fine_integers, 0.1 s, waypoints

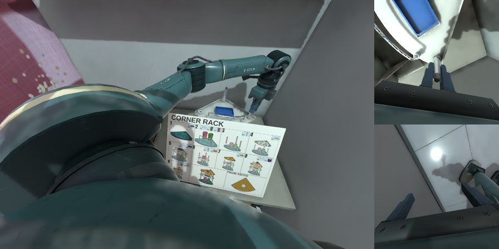R 32 -377 443, 1 -3 -100, -53 85 -3, 110. L 603 231 1016, 0 0 -100, 100 -1 0, 15. Base. Head 52 46. Camera 79 63 1386, 43 55 -72, 78 -62 0
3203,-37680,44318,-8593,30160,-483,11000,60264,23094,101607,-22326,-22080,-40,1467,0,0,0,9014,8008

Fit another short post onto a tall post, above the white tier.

3203,-37637,44306,-8709,30128,-521,11000,60264,23094,100407,-22405,-21944,45,0,-72,-18,0,8951,8008
